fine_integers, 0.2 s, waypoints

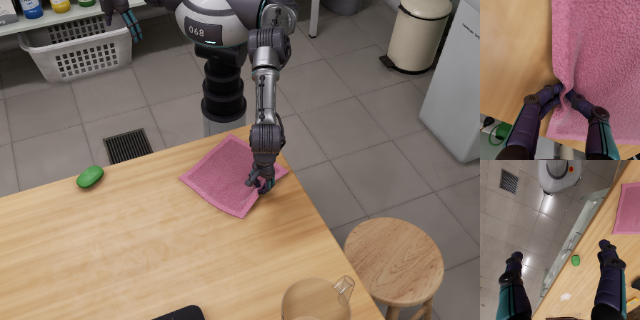R 325 -99 1078, 0 0 -100, 27 96 0, 83, tips 0 -50 96, 8 49 97, -8 49 97. L 439 300 813, 0 -1 -100, -28 -96 1, 1, tips 0 12 96, 8 -1 97, -8 -1 97. Camera 1157 544 1784, -61 -25 -75, -39 92 0
32543,-9891,107799,4254,31082,13,8320,0,-4986,9609,760,4900,9686,-760,4900,9686,43936,29997,81257,31032,-4408,35,136,0,1188,9604,760,-106,9688,-760,-51,9675

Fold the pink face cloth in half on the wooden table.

32572,-9871,107792,4255,31085,9,8320,0,-4982,9610,760,4898,9687,-760,4898,9687,43889,29774,81761,32104,-4562,220,0,0,-114,9094,760,846,9196,-760,832,9246
